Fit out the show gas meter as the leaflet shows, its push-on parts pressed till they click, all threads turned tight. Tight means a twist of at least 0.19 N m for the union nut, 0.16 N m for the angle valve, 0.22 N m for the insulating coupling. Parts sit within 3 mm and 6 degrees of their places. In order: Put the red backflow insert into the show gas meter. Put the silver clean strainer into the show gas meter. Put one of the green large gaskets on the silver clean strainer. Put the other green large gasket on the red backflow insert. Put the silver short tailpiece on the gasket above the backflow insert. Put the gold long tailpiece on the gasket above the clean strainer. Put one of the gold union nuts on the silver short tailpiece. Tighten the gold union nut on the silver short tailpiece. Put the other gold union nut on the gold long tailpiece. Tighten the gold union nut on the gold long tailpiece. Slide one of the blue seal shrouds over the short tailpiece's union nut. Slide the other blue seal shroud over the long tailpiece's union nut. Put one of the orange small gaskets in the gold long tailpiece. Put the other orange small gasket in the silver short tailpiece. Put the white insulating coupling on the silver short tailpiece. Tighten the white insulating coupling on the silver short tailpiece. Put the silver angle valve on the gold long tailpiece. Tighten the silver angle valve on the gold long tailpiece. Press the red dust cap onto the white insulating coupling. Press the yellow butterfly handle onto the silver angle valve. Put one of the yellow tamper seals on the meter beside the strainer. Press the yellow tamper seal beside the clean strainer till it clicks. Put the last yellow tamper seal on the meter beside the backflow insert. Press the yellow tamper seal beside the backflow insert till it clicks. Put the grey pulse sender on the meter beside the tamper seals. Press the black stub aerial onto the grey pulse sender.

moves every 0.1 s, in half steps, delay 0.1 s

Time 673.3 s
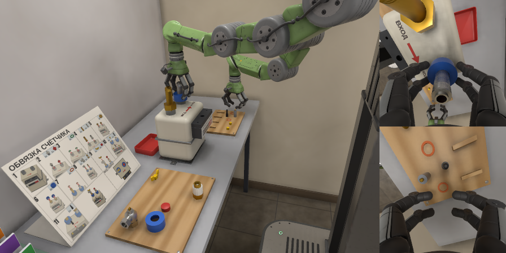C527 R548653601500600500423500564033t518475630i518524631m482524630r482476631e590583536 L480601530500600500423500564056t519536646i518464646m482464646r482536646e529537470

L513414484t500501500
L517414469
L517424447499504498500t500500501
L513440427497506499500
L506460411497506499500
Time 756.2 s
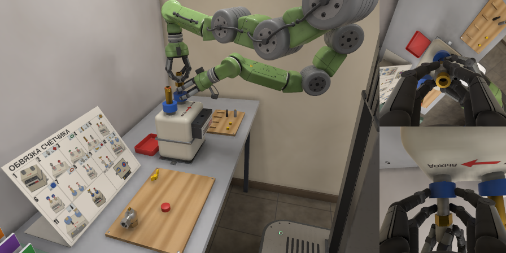C527 R483600530418548530465498406043t519471645i518529645m482517647r482483643e610586503 L481584530500600499596500526004t522507644i518487646m482490645r482511645e530527470

hold
Lt497477485m500535475
Lt497481488i500536477m500531479r500466478
L501496497t497494496i500518491m500514492r500484491
Lt498510502i500497500m500494501r500504500
L503496497500494500500t498515503i500490501m500487502r500511501
L503496497500462500500t497515502i500488501m500485502r500511501
L506496498500428500500t497513501i500489501m500487501r500510501
L504498498500412500500t498504500i500496500m500496500r500504500
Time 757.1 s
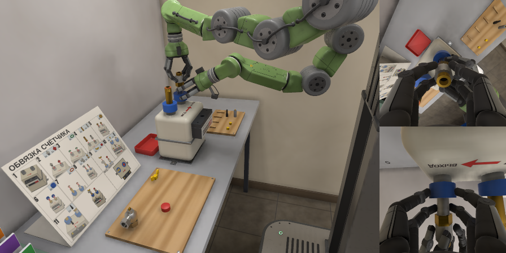C527 R483600530418548530465499406043t519471645i518529645m482517647r482483644e610586503 L481584530500600499593500538024t520521646i518480646m482481646r482520646e530527470

L505500496500408500500t500499500i500501500r500500501
L503498497500406500500t500497500i500502500m500502500r500498500
L503500497500408500500
L504498498500408500500t500499500
L506500498500408500500
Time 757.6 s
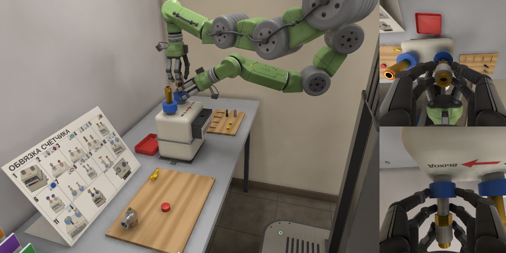C527 R483600530418548530465499406043t519471645i518529645m482517647r482483644e610586503 L481584530501600500532500595030t518523646i518477646m482477646r482523647e529532470

Rm499458471 L504498498500408500500
L504498498500408500500
L504496498500406500500
L504498498498414501500
L502498499498446501500
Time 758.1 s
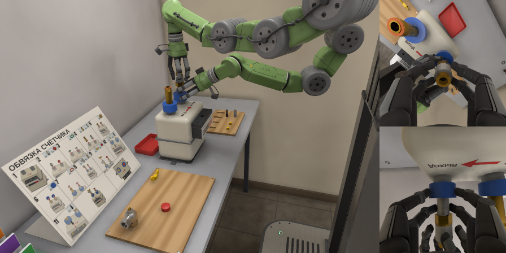C527 R483600530418548530465499406043t519471645i518529645m482517647r482483644e610586503 L482584530501600500448500585029t518523646i518477646m482477646r482523647e529535471

L502498499
hold
hold
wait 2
L504498498
L506498498
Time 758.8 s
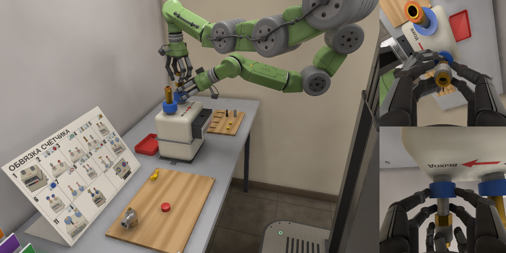C527 R483600530418548530465499406043t519471645i518529645m482517647r482483644e610586503 L481584530500600500429500571029t518523646i518477646m482477646r482523647e529535471

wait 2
Rm500458470r500532485
hold
Lt500496500i500505500m500505500r500495500
L501500497
Lt500496500i500505500r500495500
Lt500496500i500505500m500505500r500495500
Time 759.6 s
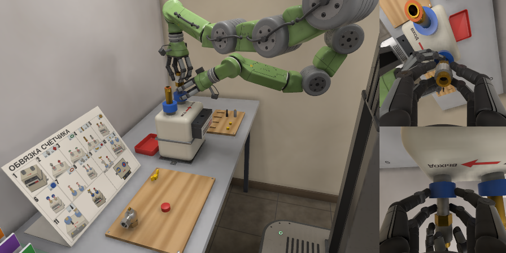C527 R483600530418548530465499406043t519471645i518529645m482517646r482483644e610586503 L482584530500600500429500571024t518520646i518480647m482480646r482520647e529535471

Lt500496500i500505500m500505500r500495500
Lt500501500i500505500r500495500
Li500500499m500505500r500495500
Lt500498499i500502499m500501499r500498499
Lt500485495i500519492m500517492r500482492
L503498497500510500500t500477490i500531484m500528484r500470483
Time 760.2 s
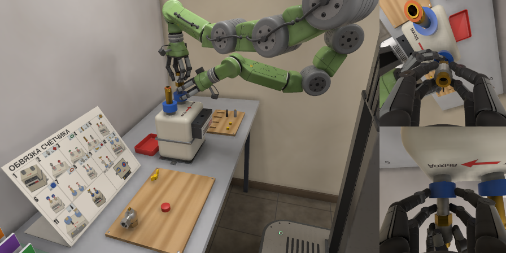C527 R483600530418548530465499406043t519471645i518529645m482517646r482483644e610586503 L482584530500600500429500571019t518519647i518484647m482487647r482515647e529535471

L503498497502528499500t500476489i500534481m500530483r500468481
L503496497502542499500m500527484
L503496497501546502500t499478489i500534480m500527484r500468481
L503496497501546502500t498475487i500537477m500530480r500466478
L501496497500548500500t497473484i500541473m500533476r500464475
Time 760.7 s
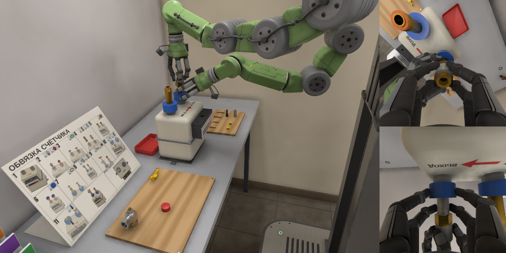C527 R483600530418548530465499406043t519471645i518529645m482517646r482483644e610586503 L482585530500600500450500587010t521513645i518486646m482494644r482509645e530535471

L500494496500542500500i500542471m500533475r500463473
Rm500457469 L500494496500528500500t496472483i500544470m500534474r500461472
L501494497500520500500
L499494498503518501500
R502498499500500500500 L503498497500496500500
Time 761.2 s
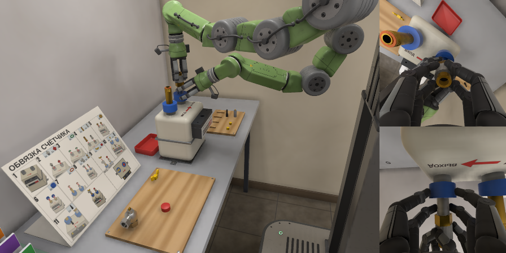C527 R483600530418548531464499407043t519471645i518529645m482517647r482483644e610586503 L482585530501600499479501598007t523509644i518486646m482497643r482508644e530534471

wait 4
L503496497
L503494497t495475485i500543471m500531476r500464474
hold
L503492497
hold
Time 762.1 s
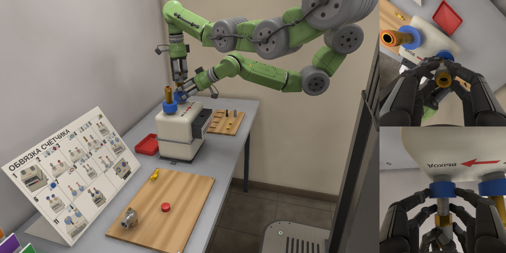C527 R483600530419549531464498407043t519471645i518529645m482517646r482483644e610586503 L482585530501600499477501597007t523509644i518487646m482497643r482507644e530534471

Lt495476485i500542472m500530477r500464475
L503494497502504499500
L501494497502518499500
L501494497500532500500
L502492495501540502500
R501498497500500500500 L503498497500488500500
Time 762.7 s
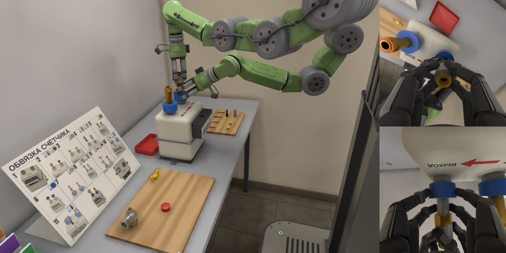C527 R483600530419549531463498407043t519471645i518529645m482517647r482483644e609586503 L482585530501600499491501600007t523509644i518486646m482497643r482508644e530533471

hold
hold
Rt500531487i500455477m500458469r500533482
hold
L503498497502500499500t496477486i500538476m500527480r500468478
L503496497t496487494i500523489m500512492r500483491
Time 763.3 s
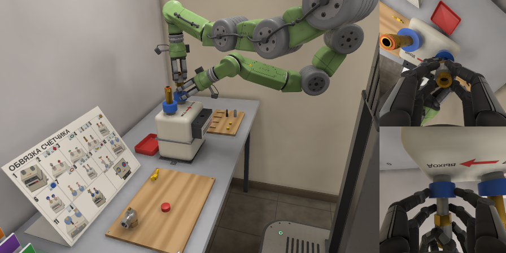C527 R483600529419550531463498407042t519471645i518528645m482517646r482482645e609586503 L482585530501600499483501598007t523510644i518487645m482497643r482507644e530533471

Lt496504500i500501498m500491501r500505500
Lt497512502i500491501m500481503r500515502
Lt496512502i500490501m500479504r500517503
R502498499 Lt496512502i500489502m500481504r500517503
Rt499528490i500458481m500461474r500530485 L504498498500494500500t496509501i500495501m500493501r500513502
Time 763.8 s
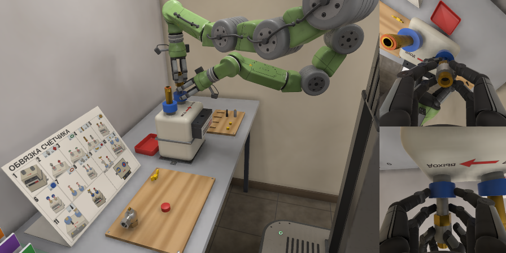C527 R483600529419550531463499407042t519471645i518528645m482516646r482482645e609586503 L482584530501600499482501598026t520521646i518479646m482480646r482520646e530534471

Rt499531488i500455477m500458470r500534482 L502498499500482500500t498503500i500499500m500499500r500502500
L499498498500472500500t499498500i500501500m500503500r500497500
L499496498501468502500t500496500m500502500
L499496498503468501500t501497500
L499496498503468501500
